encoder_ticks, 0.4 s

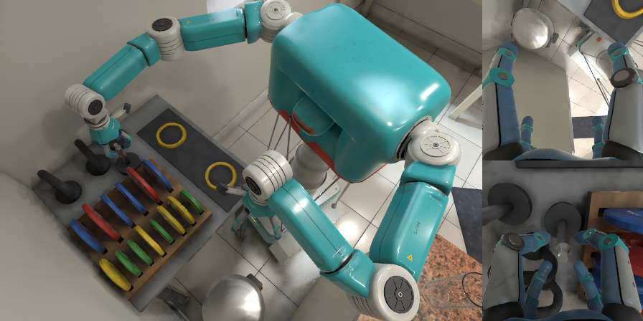R joints 78 45 -63 54 83 -91 -35, 611 -322 875, 0 0 -100, 53 85 0, 46, tips 0 -30 123, 29 0 123, 0 30 123, -30 0 123. L joints 81 43 -52 111 -87 108 -6, 399 126 975, 0 0 -100, 0 -100 0, 126, tips 0 73 123, 73 0 123, 0 -73 123, -73 0 123. Torso joints 377. Base. Camera 579 279 1670, -29 -37 -88, -82 58 2
2936,2563,1331,2664,2997,1010,1654,46,0,-30,123,29,0,123,0,30,123,-30,0,123,2965,2536,1461,3314,1063,3272,1981,126,0,73,123,73,0,123,0,-73,123,-73,0,123,377,0,0,2048

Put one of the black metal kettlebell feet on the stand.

2912,2552,1328,2659,2985,1037,1652,46,0,-30,124,30,0,123,0,30,123,-30,0,123,2966,2535,1461,3313,1064,3272,1980,126,0,73,123,73,0,123,0,-73,123,-73,0,123,377,0,0,2048
